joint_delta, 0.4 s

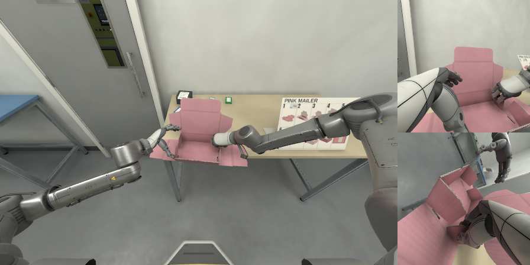R joints 77 55 -116 103 -18 -14 65, 627 -114 42, 50 -5 -86, 12 99 2, 0, tips 17 43 134, 26 56 136, 6 57 134, -11 57 131. L joints 22 56 -52 128 2 -33 96, 557 106 147, 20 -68 -71, -94 7 -33, 104, tips 8 20 127, 25 -123 129, 6 -123 129, -12 -123 126. Torso joints 815. Base. Head 0 45. Camera 136 1 636, 71 0 -71, 0 -100 0

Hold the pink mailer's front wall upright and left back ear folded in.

R493497502494499503500500t506522491i497487494m500496499r500495498 L384410569508427439594500t500502499i500498498m500498498r500498498 B500500500
